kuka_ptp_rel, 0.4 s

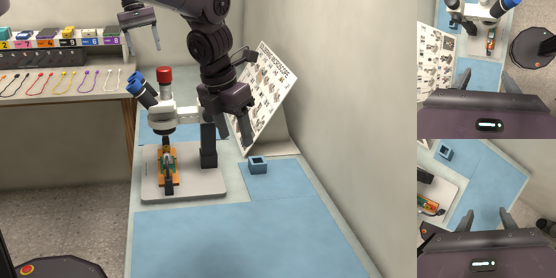R joints 85 33 -105 73 -60 -9 -85, 619 -198 266, 26 0 -97, 57 -81 15, 60. L joints 103 83 -121 115 -53 5 -146, 427 300 316, 19 -34 -92, -98 -8 -17, 70. Torso joints 887. Base. Camera 479 -889 655, 10 86 -49, 99 -12 -1

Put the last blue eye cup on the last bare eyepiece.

R: PTP_REL {A1 0.02, A2 0.02, A3 0.01, A4 0.10, A5 -0.03, A6 -0.05, A7 0.06}
L: PTP_REL {A1 -0.59, A2 -0.41, A3 0.12, A4 -4.18, A5 -0.18, A6 4.32, A7 -2.36}
